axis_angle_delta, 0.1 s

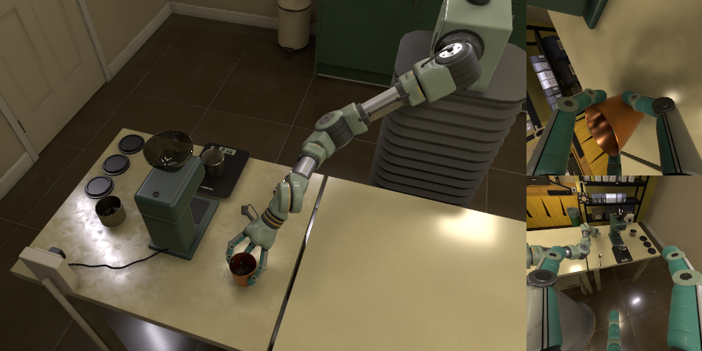R 415 -47 577, 29 82 -50, 79 -50 -36, 142, tips 0 -82 147, 71 41 147, -71 41 147. L 485 761 47, 43 56 -71, 3 -79 -61, 56, tips 0 22 147, 20 -10 147, -56 -32 148. Camera 199 1299 1111, 23 -61 -76, -95 -32 -3

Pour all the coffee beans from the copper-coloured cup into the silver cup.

right position: 0.0 0.0 0.0; rotation: 0.80 -0.57 -0.17 0.1
left position: 0.0 0.0 0.0; gripper: 4.1; thumb: 0.0 -0.2 -0.2; index: -0.8 0.0 -0.3; middle: 1.6 0.8 0.0
